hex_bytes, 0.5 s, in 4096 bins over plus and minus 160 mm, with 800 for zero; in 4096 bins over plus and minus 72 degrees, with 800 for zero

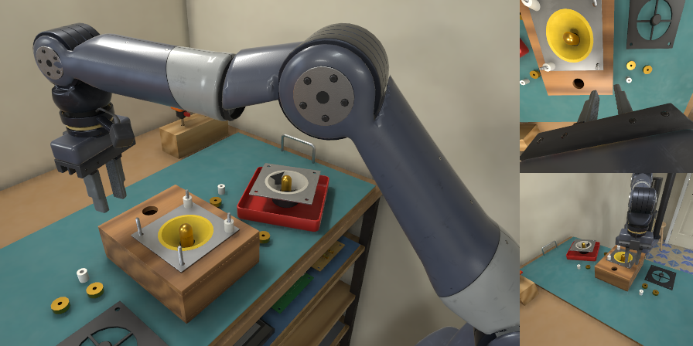R -237 356 496, 1 100 0, -41 0 -91, 30. Camera 511, 0 53 85, 100 0 0

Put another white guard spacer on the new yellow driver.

63BAB3B478017F3762BAC
